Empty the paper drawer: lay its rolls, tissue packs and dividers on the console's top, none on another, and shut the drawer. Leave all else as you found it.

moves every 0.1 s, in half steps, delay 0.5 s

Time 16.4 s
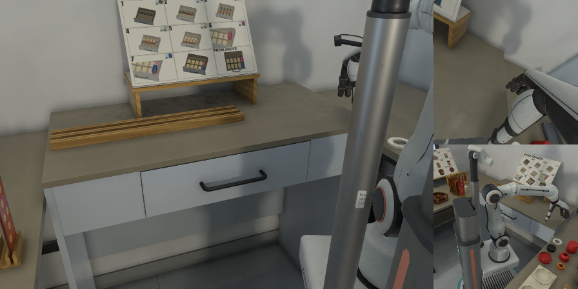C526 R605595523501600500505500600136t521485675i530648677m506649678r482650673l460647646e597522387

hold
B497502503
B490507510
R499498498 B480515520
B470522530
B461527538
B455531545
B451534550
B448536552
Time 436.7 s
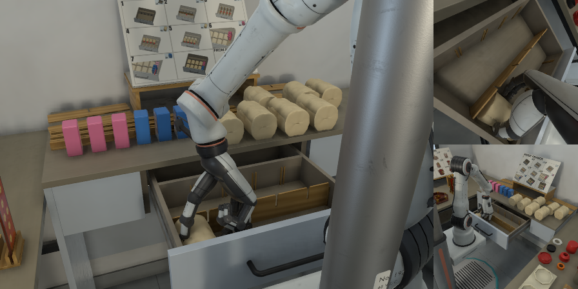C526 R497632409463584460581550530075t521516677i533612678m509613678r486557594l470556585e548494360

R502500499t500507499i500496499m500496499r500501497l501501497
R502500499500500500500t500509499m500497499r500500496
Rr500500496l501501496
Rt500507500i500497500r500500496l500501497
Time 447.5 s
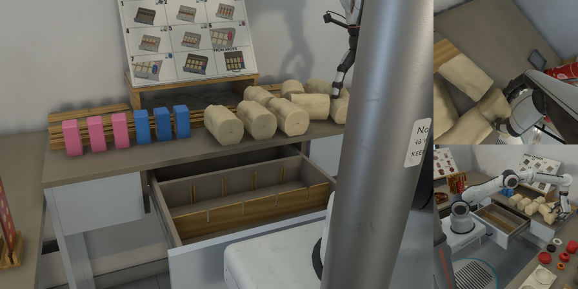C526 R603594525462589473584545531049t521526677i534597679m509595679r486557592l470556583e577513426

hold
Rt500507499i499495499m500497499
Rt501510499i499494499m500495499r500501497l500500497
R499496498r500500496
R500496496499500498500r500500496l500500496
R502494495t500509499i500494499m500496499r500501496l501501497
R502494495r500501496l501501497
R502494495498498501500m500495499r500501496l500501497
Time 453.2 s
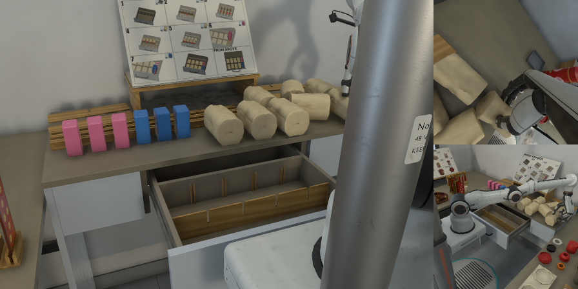C526 R609592525462586465582549530036t521533676i534590678m509590678r486559585l470557577e581539434

R501498502505500502500e499430486
R500500500508502503500e499414475
R499502496507504502500l500500501e498448484
R500500500r499500501e499476492
R500504500
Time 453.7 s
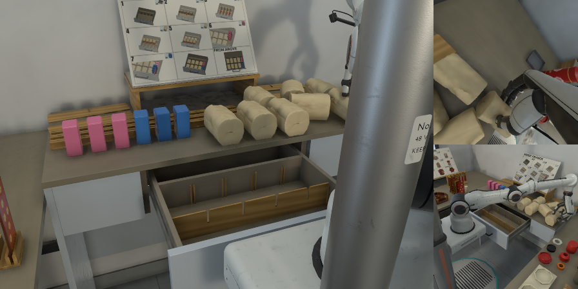C526 R609592525462586465582549530036t521533676i534590678m509590678r486559584l470557577e581538434

R500502500502502499500
R497506499l501500500
R499504498503500501500
hold
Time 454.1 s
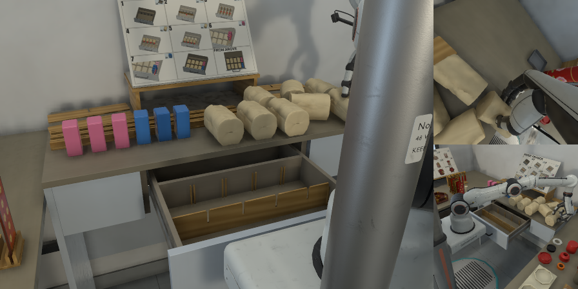C526 R609593525460586468581549531036t521533676i534590678m509590678r486559584l469557576e581525431

R499498496502500499500
hold
hold
hold
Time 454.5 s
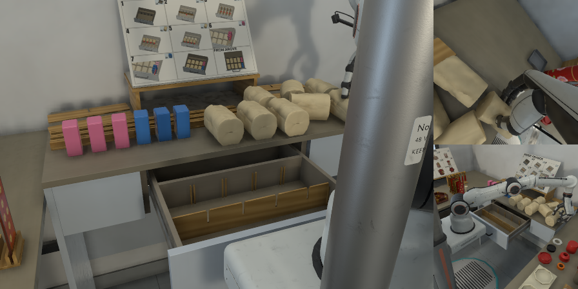C526 R609594525460586469582549530036t521533676i534590678m509590678r485559585l469557577e581524430

hold
R497500499
R497502499500502500500
R497502499
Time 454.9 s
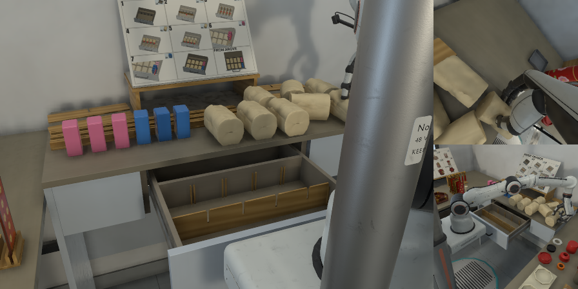C526 R609595525460587470582549531036t521533676i534590678m509590678r485559585l470557577e581522430

R497502499
R497502499t501505500i499499500m500500499r500499502l501499502
Rt501503500i500504500m500505500r501498504l501498504
Rt501503500i500507500m500508500r500499507l501498505
Ri500506500m499507500r500499507l500498504
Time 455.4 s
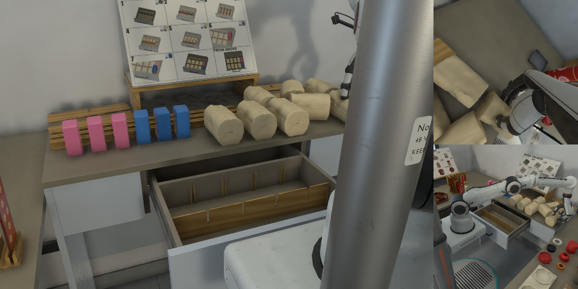C526 R608595526460586470582549530036t521533676i534590678m509590678r485559585l470557577e581523430

Ri500504500m499505500r500500503l500500503
Rt500501500i500503500m499504500r500500502
Rt500498500i499505499m500504500l500501501
hold
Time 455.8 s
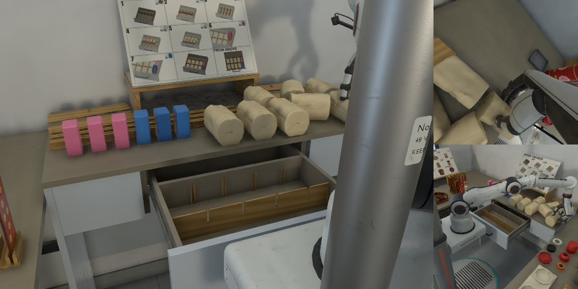C526 R608596526460586470582549530039t521532677i534592678m509592678r486558587l470556579e581524430

Rt501498500i500502500m501501500
Rt501497500i500501500m500502500
Rt501495500i500502500m500504500
Rt500495500i500502500m500503500
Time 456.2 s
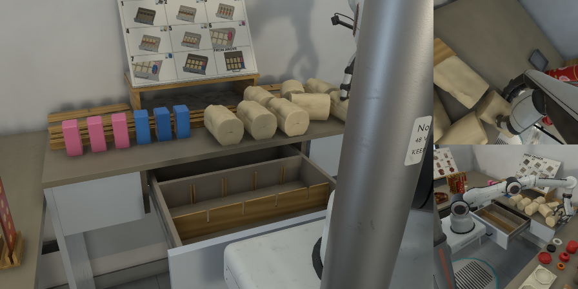C526 R608596526460586470582549530046t521533677i534600678m508600678r486557593l470555584e581524430

Rt500496500
Rt500496500i500503500m500502500
Rt501495500i500504500m500504500
Rt501495500
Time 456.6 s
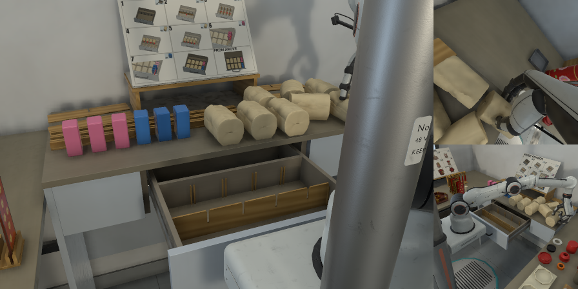C526 R608596526460586470582549530052t521530677i533604678m509603678r486557594l470556584e581524430

hold
Rt500496500i500503500m500503500
Rt500498500i500505500m500504500
Rt499500500
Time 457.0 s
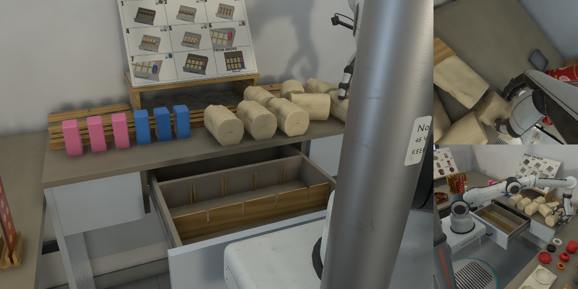C526 R608596526460586470582549530061t521524677i533606678m509606678r486557594l470556584e581524430

Rm500502500
Rt499500500i500501500m500502500
Rt500499500
hold
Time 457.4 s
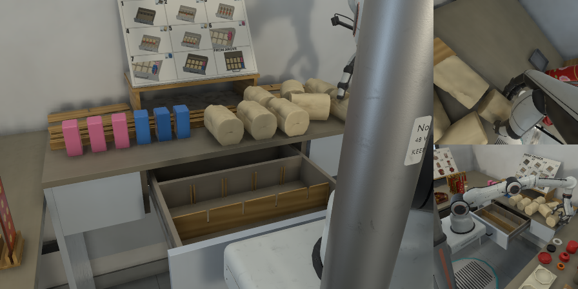C526 R608596526460586470582549530070t522519677i533610678m509611678r486557594l470556584e581524430

hold
hold
hold
Rt500498500i500503500m500502500
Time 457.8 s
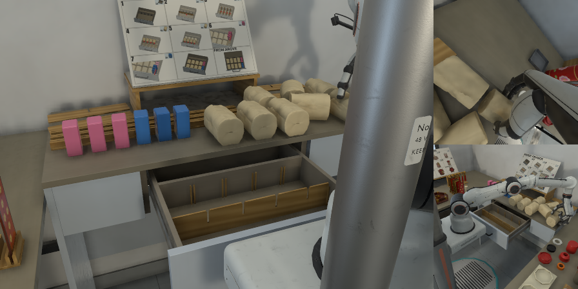C526 R608596526460586470582549530074t521518677i533614678m509614678r486557594l470556584e581523430

R500496496t500495500i500506500m500505500
R501494497502500499500
R501492497
R503490497502502499500
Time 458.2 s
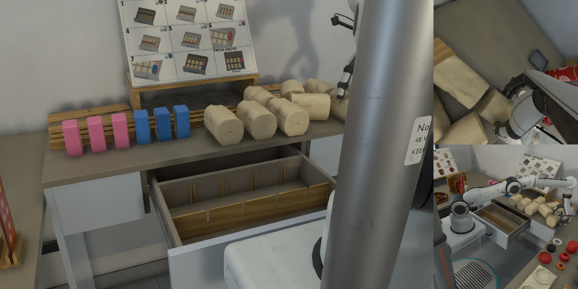C526 R608596526460586470582549530076t521518677i533614678m509615678r486557594l470556584e581523430

R503488497504502500500t500498500i500501500m500501500
R503484497504502500500
R505480496504502500500m500501500
R505480496504502500500
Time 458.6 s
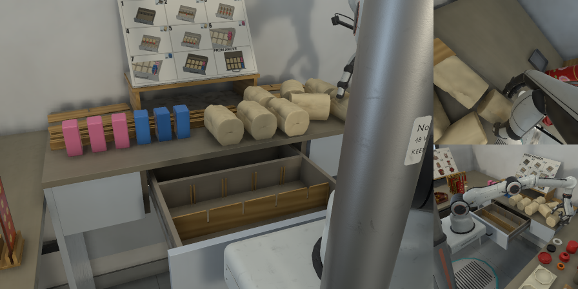C526 R609596526460587470582548531084t521514677i533620678m509619678r486557594l470556584e581523430

R505478496506504500500
R505472496508504499500
R503470492507502497500
R498464490509500494500
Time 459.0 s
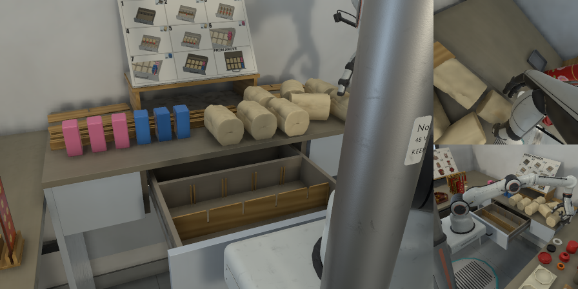C526 R609593526459587473582548530087t521512677i533621678m509620678r486557594l470556584e581519428

R494460490510500494500
R493456488510500492500
R493462488508500493500
R493472492506500493500
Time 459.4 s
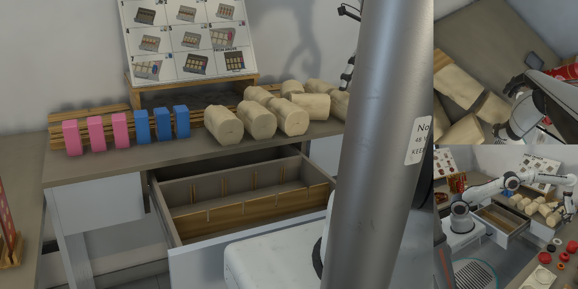C526 R611589526459588478583546531088t521512677i533621678m509621678r486557594l470556584e581513426

R494482496505500496500
R497492497
R499496496
hold
